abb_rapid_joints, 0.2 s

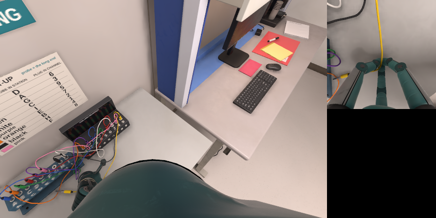R joints -65 -9 113 -28 -70 -138, 257 259 901, 5 4 -100, -90 -42 -6, 0, tips 0 -6 154, 6 3 154, -5 3 155. Torso joints 806. Base. Camera 100 -14 1689, 55 -11 -83, -20 -98 0
MoveAbsJ [-65.3,-9.1,113.1,-27.7,-70.1,-138.0], vmax, fine, tool0;
g_MoveTo 0.0;
Set_thumb [0.0,-6.0,154.0];
Set_index [5.6,3.2,154.2];
Set_middle [-5.5,3.2,154.6];
Set_torso [805.8];
Set_base [0.0,0.0,0.0];

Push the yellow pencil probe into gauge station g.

MoveAbsJ [-68.6,-11.7,114.3,-28.8,-71.6,-134.8], vmax, fine, tool0;
g_MoveTo 35.7;
Set_thumb [0.0,19.4,138.3];
Set_index [-24.9,-14.5,129.4];
Set_middle [25.9,-15.5,128.8];
